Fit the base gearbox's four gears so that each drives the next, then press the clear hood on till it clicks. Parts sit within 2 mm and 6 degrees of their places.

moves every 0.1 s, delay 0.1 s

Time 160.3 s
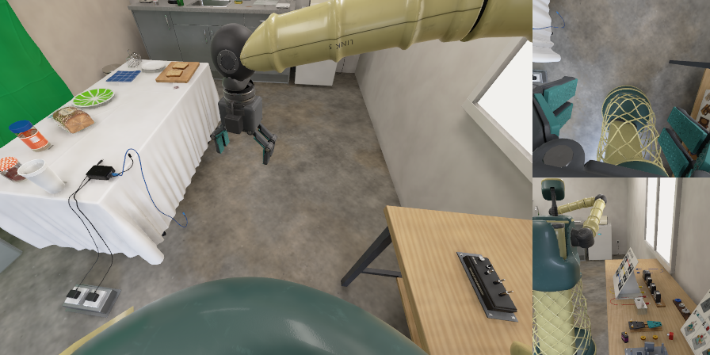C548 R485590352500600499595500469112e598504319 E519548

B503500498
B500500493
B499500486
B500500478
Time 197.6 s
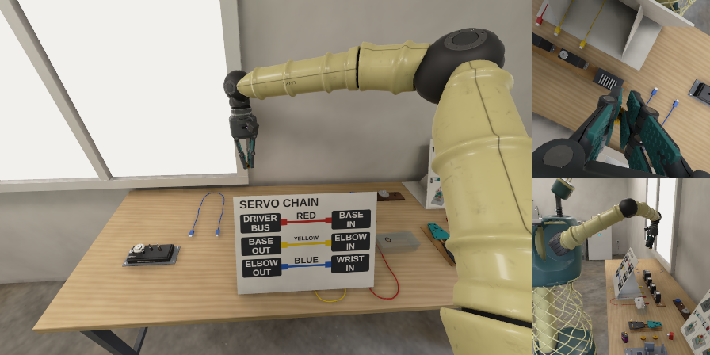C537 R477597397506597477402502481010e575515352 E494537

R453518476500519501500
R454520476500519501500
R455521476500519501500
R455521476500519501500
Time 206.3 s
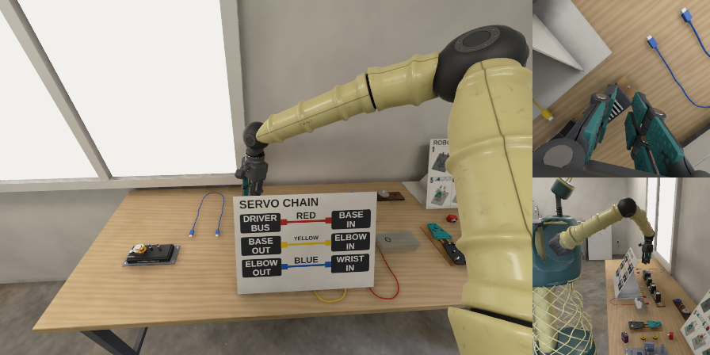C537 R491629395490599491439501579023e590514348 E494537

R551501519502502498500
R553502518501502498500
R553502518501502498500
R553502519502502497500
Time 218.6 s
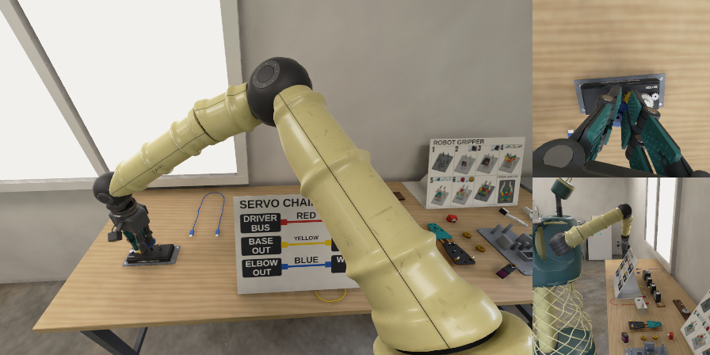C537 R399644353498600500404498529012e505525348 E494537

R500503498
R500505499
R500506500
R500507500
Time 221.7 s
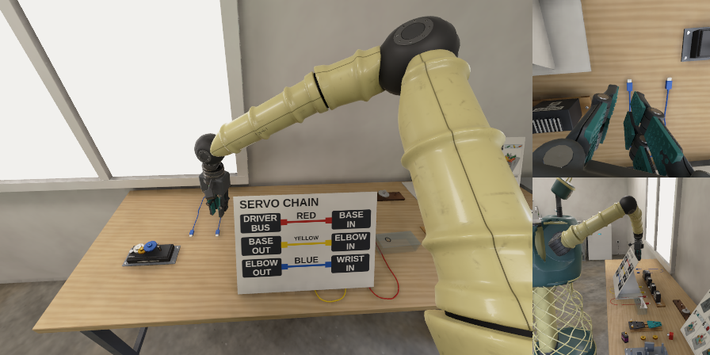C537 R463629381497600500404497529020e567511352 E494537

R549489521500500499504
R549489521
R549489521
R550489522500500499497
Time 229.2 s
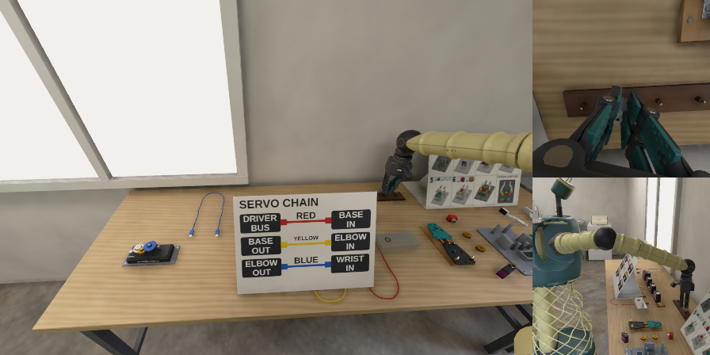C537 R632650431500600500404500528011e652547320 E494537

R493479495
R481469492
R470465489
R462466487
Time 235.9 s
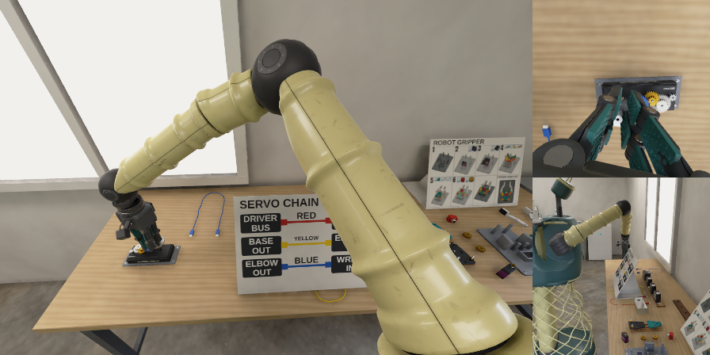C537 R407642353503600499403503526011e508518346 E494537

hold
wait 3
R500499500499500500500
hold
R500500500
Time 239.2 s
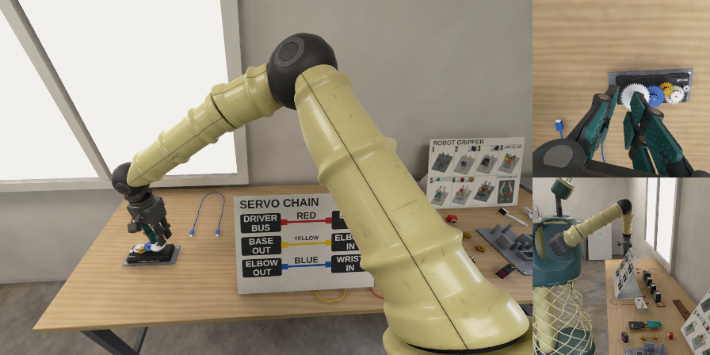C537 R418638359502600499404503528019e521514349 E494537

R548490524500505500500
R548490525500506500506e542488501
R548491524500508500500e540488499
R550491525500509500504e542490499
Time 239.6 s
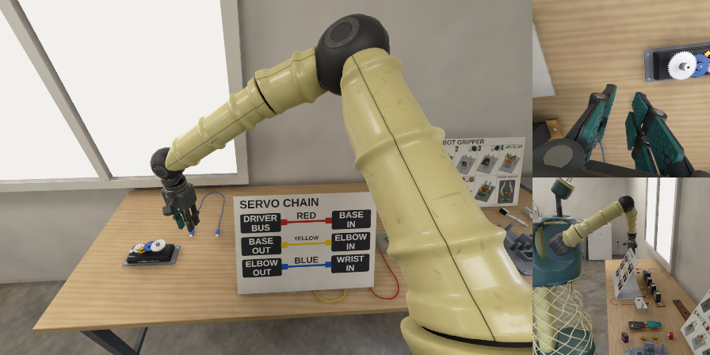C537 R439633370502600499407502536026e540509350 E494537

R549490525500509500500
R549490525500509499503
R548491524500508499500
R548490524500508500504
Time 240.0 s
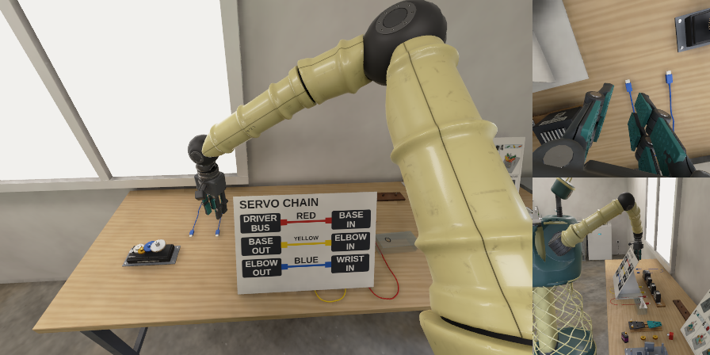C537 R460630381501600499412502548033e559506348 E494537

R548490524500509500500
R549491524500509500503
R548491523500509500500
R548490522500509499503
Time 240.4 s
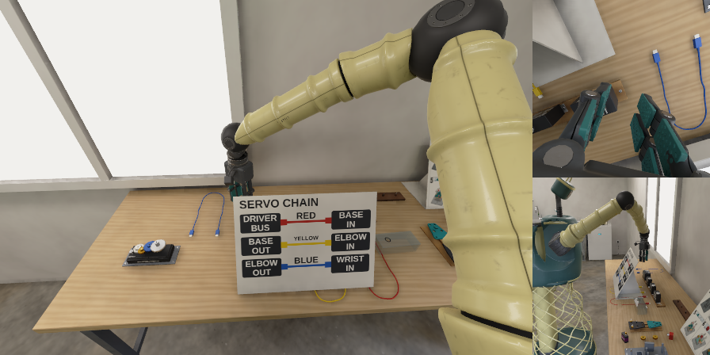C537 R482626392500600499419501559040e576505346 E494537

R550490520500508499500
R551490518500508500504
R551490515500509500500
R552489513500509500503
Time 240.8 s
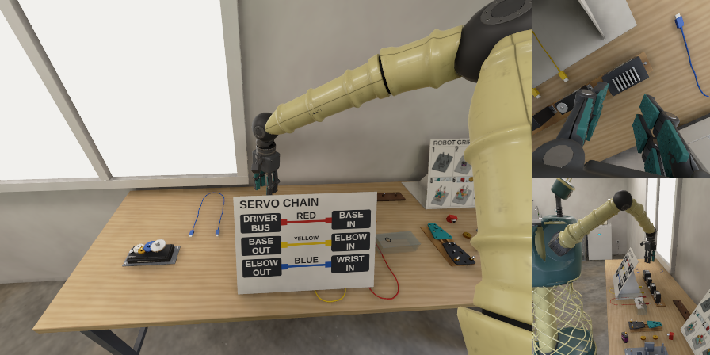C537 R504621401500600498428501569048e593504341 E494537

R551489510501508499500
R552489508501508499504
R553489504500509500500
R554489501500509500503
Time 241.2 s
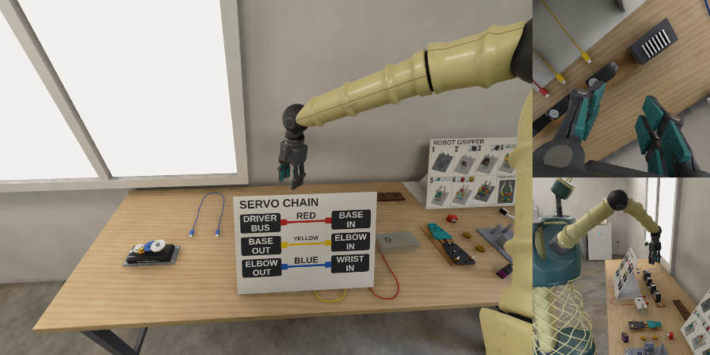C537 R527617406500600499437501578055e609503332 E494537

R553489498500509499500
R552489494500509499504
R551489490500508500500
R552489487500508500503
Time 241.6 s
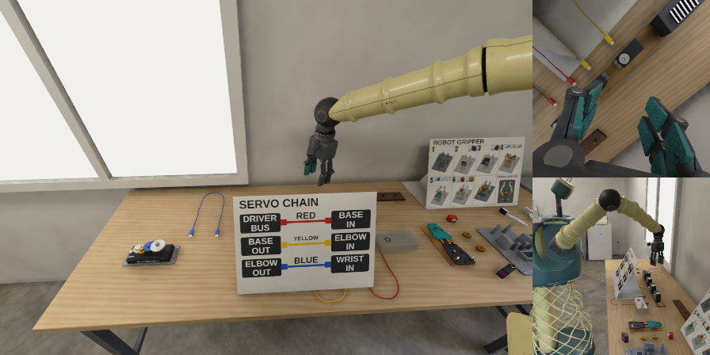C537 R550612404500600500449500586062e626503320 E494537

R552490484500509499500
R550491481500509499504
R548493479499508499500
R550496478499508499503
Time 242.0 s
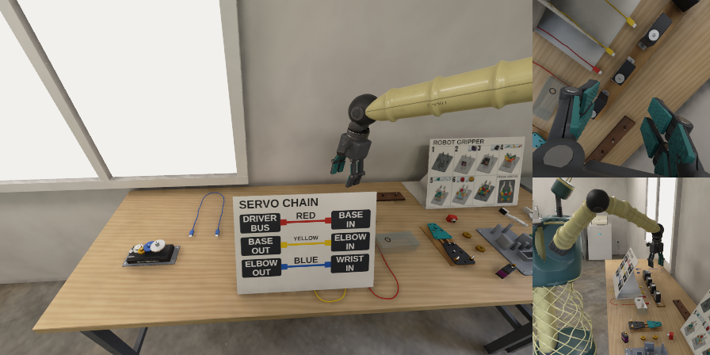C537 R573608397499600500460500592070e642505305 E494537

R550501478500509500500
R549506477500509500503
R545513475499509499500
R542520475499509499500e528523469
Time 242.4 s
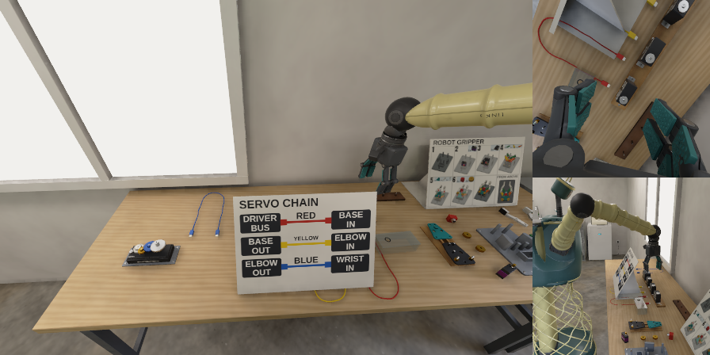C537 R594609388499600500473499596076e656512288 E494537

R534530476500507499500e526526474
R529538476500507499504e522525479
R523544477499506499500e518523484
R518546478499504499500e515523488
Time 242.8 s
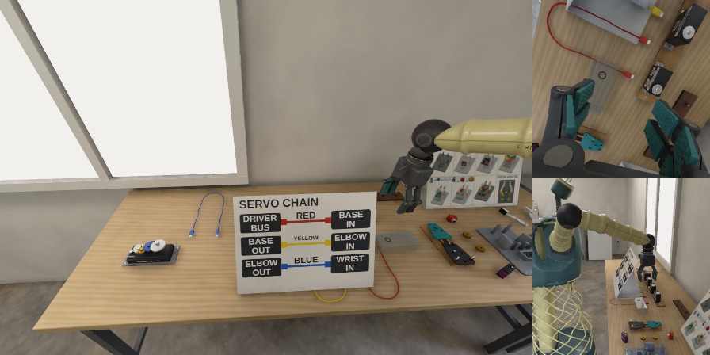C537 R609623377499600501484499599080e667524278 E494537

R514546480500503499500e512522492
R512543484e509519495
R507535490e505515501
R503524495
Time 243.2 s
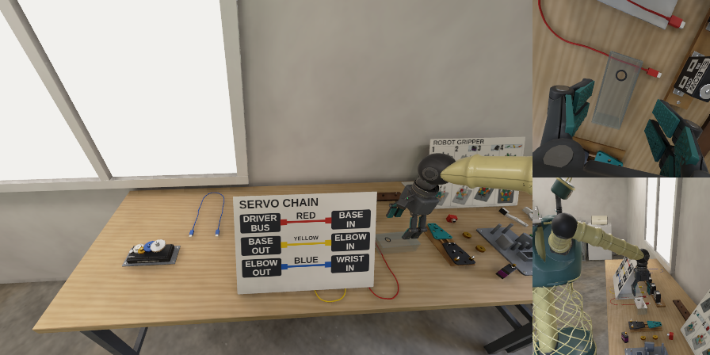C537 R616643370500600500487500599080e671532276 E494537

R500511498
hold
hold
hold
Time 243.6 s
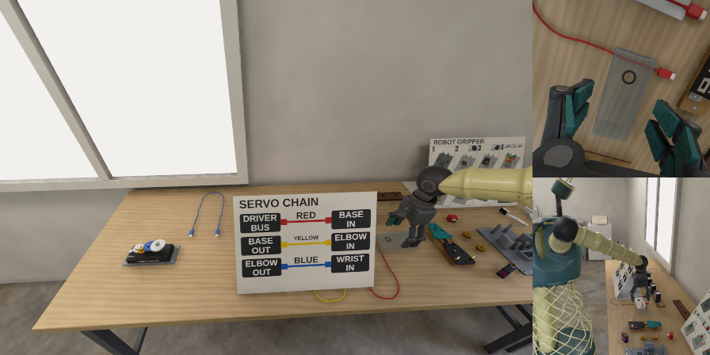C537 R616647369500600500487500599080e672533277 E494537

R499500501
hold
R499502500
R499508500
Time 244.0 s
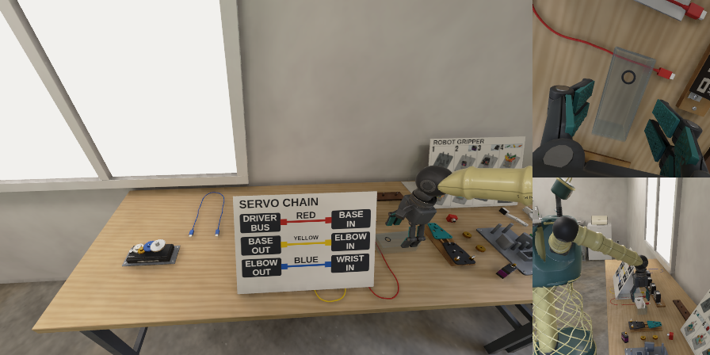C537 R616647369500600500487500599080e672533277 E494537

R500514500
R500517500
R500515500500501500500
R500512500
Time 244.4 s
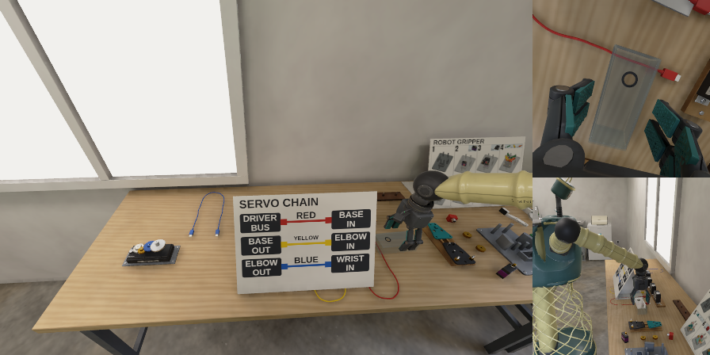C537 R616654369500600500488500599080e671535280 E494537

R500508500
hold
R499500500
R498499500500500500468
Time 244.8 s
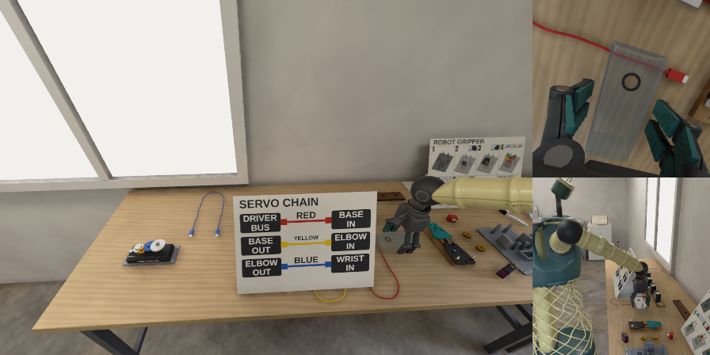C537 R617657369500600500488500599080e671536281 E494537

hold
hold
R500500499
hold
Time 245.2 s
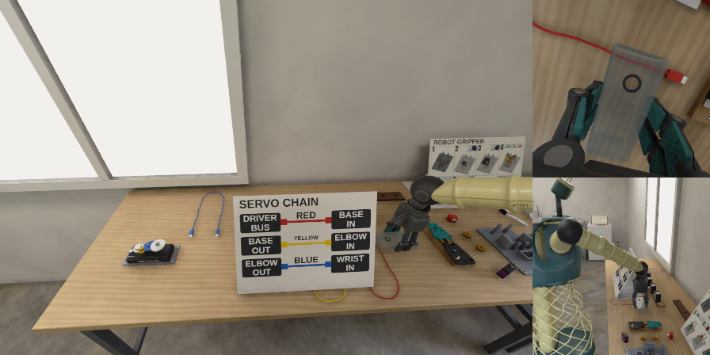C537 R616657369500600500488500599057e671536281 E494537

R500500499
R500499499
R500493499
R499486500
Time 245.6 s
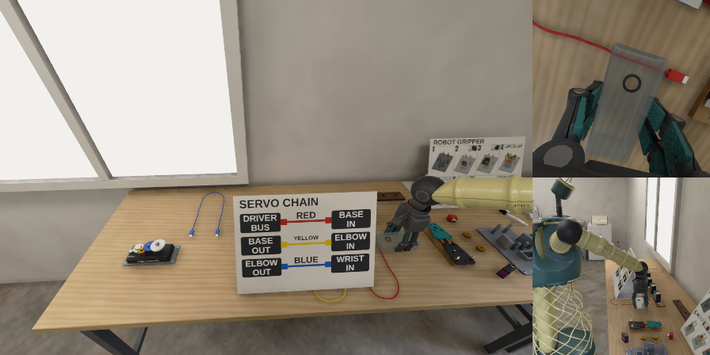C537 R617656369500600500488500599057e671536280 E494537

R499481500
R499482500
R499489500
R499496500
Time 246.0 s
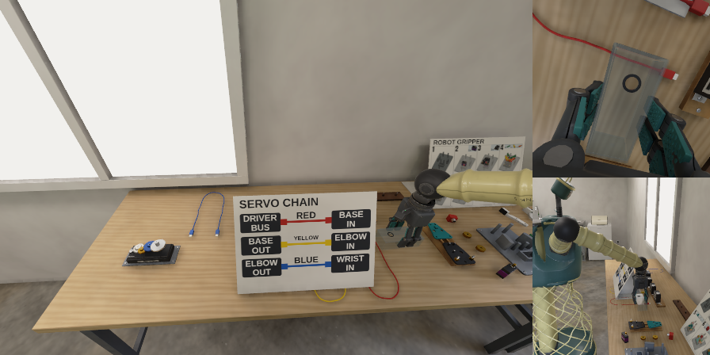C537 R616649369500600500488500599057e671533278 E494537

hold
hold
R501490503
R503478506500499500500e501497494
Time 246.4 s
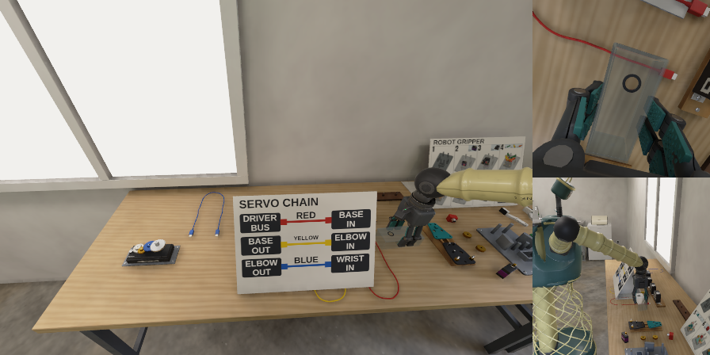C537 R617648369500600500488500599057e671532278 E494537

R505465510500497500500
R505456513500496500500
R502450517500493499500
R501448518500490499500
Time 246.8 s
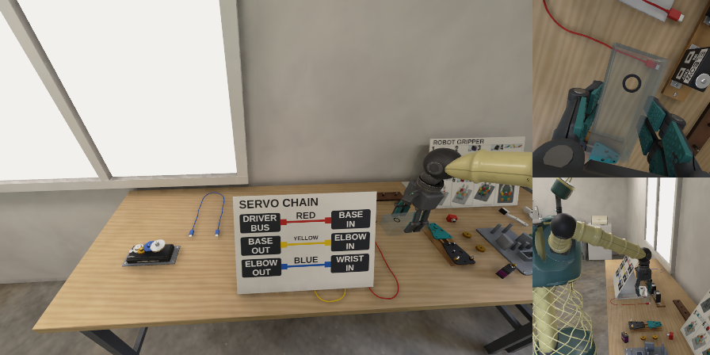C537 R618630375500600500481500598057e670528275 E494537

R496449519500487500500
R492450520500485500500
R485454521500483499500
R478459522500482499500
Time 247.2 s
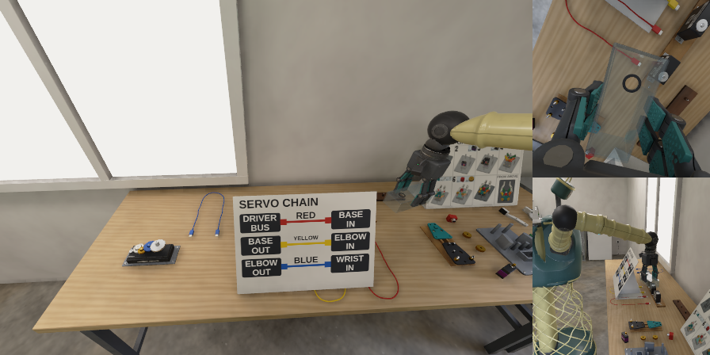C537 R615609384500600500460500592057e665519278 E494537

R471465522500482500500
R466471522501482500500
R461478521501482500500
R456485520501482500500
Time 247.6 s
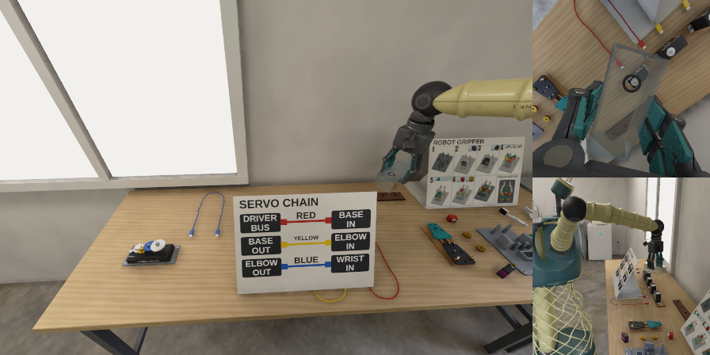C537 R601596394501600500436501577057e655510289 E494537

R453490519501482500500
R453495517501482500500
R453499515500482501500
R453503515500482501500
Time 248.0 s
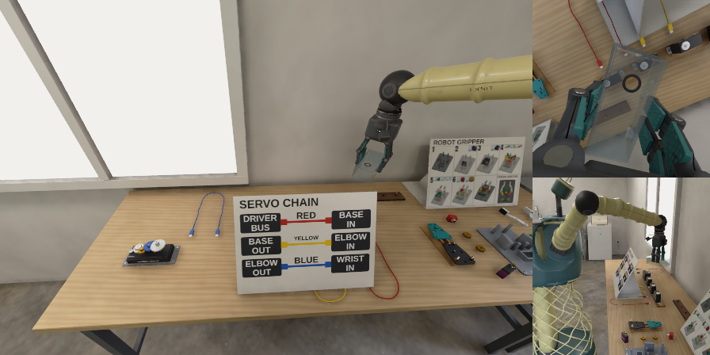C537 R580594401501600499418501557057e643505303 E494537

R452505514501482500500
R451506512501482500500
R451506510501482500500
R452507509501482500500
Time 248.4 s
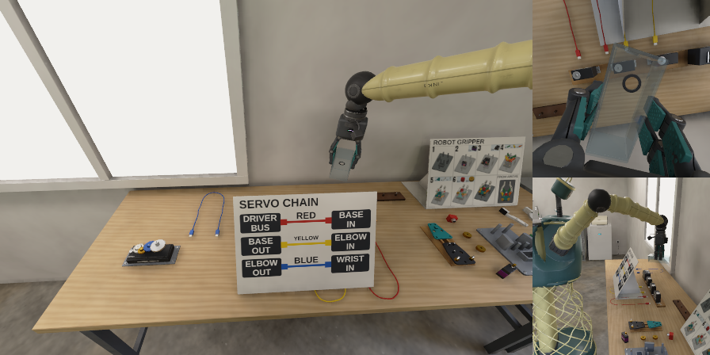C537 R559597406501600500405501532057e631503316 E494537

R453508507501482501500
R452508505500482501500
R450507503500481500500
R451507501501482500500
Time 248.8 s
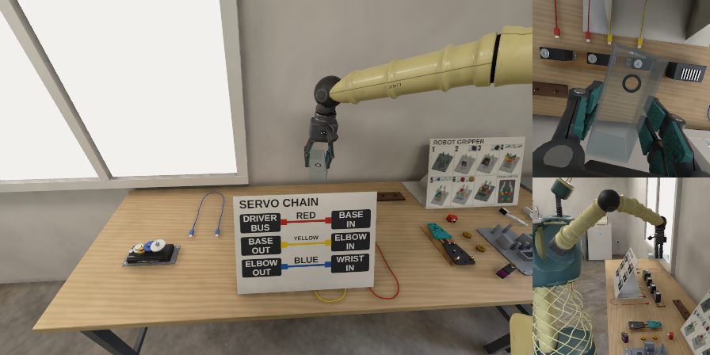C537 R537600409501600499400501504057e618503327 E494537

R451508499501482500500
R451508497501482501500
R452509496500482501500
R452509494500482500500
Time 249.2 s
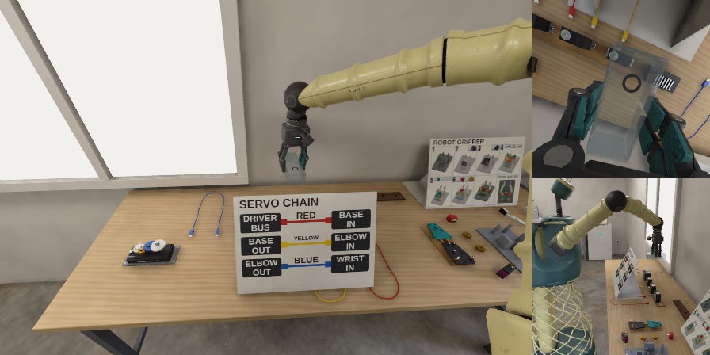C537 R516604407500600500403500476057e605505336 E494537

R452509491501482500500
R451509489501482500500
R452509487500482500500
R453509486500481500500
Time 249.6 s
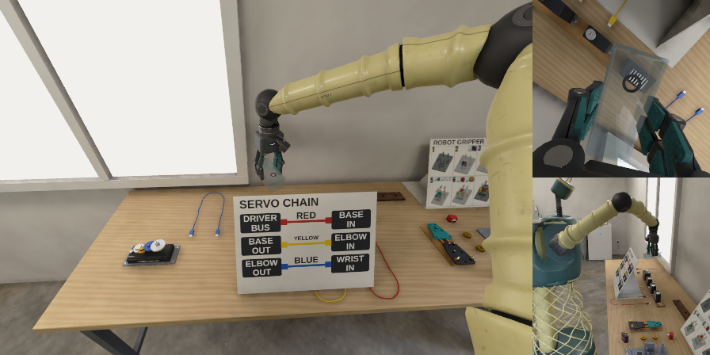C537 R495608403501600500413501451057e591507343 E494537

R454510483500481501500
R454509481500482501500
R455509480500482500500
R455510480500482500500
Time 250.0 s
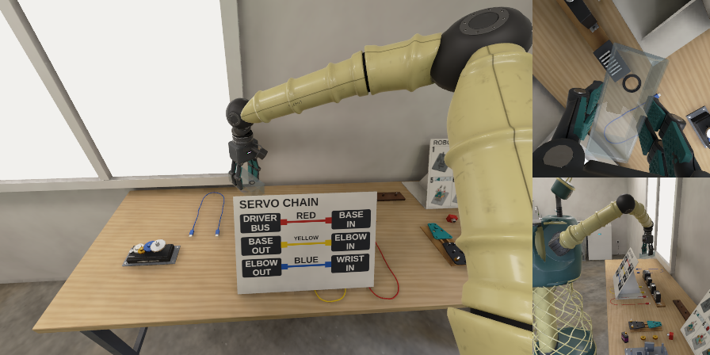C537 R475612395500600500430500428057e578509349 E494537

R455510479500482500500
R456510478500482500500
R456509478500481500500
R456510478500481500500
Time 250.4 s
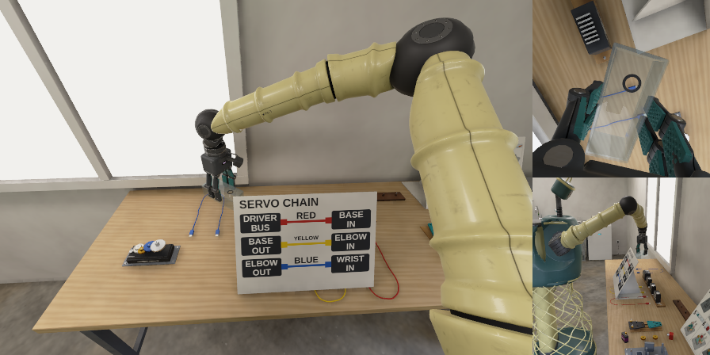C537 R456617385501600500453500412057e563513353 E494537

R456510479500482501500
R455510479500482501500e463508505
R455510478500482500500e461508503
R454509477501482500500
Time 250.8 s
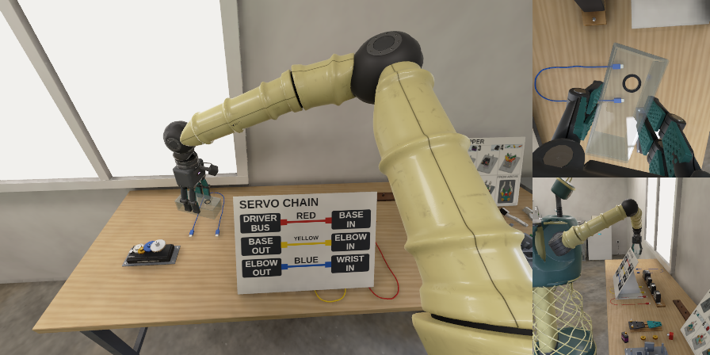C537 R437621375501600500479500402057e547517355 E494537

R453510477501484500500
R452511477500486501500
R452511476500489501500
R453512476500491500500
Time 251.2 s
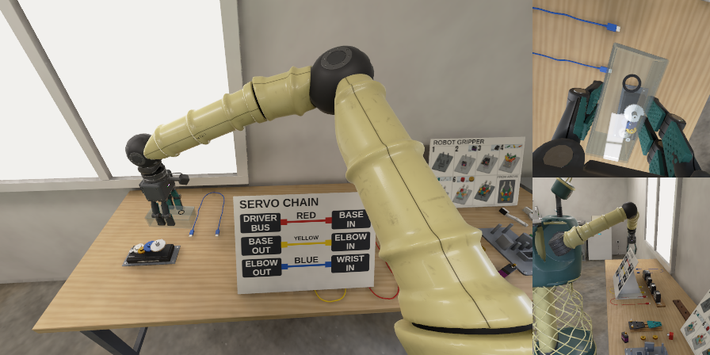C537 R416626365500600500500500400057e528523355 E494537

R455514478500494500500
R461518481500496501500
R475519488
R488518494
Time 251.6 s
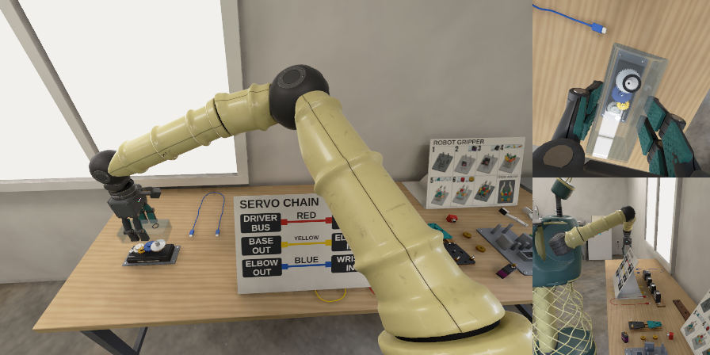C537 R400633357500600500507500400057e513530353 E494537

R497511498
hold
R500499500
hold
R500500500
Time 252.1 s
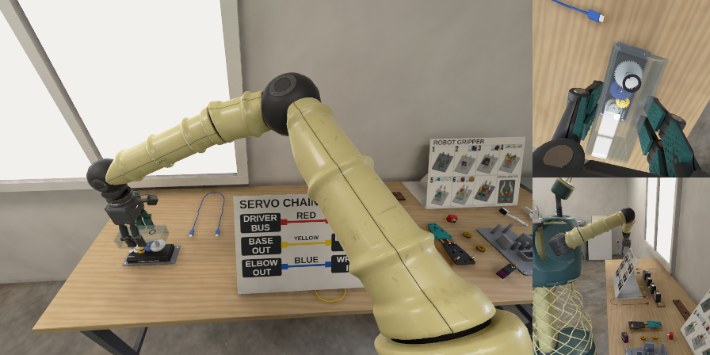C537 R399636356500600500507500400057e511532353 E494537

R500506500499501499500
R500512500499501498500
R499519500499501499500e492508500
R499521500
